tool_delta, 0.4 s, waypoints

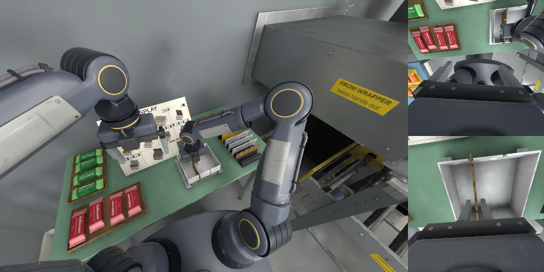R -50 592 343, 0 100 0, 89 0 45, 22. L -168 321 215, 0 100 0, 96 0 27, 110. Base. Camera 1533, 0 75 66, 100 0 0

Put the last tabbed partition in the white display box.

R497530475500497483500 L500500500500500500500 B500500500
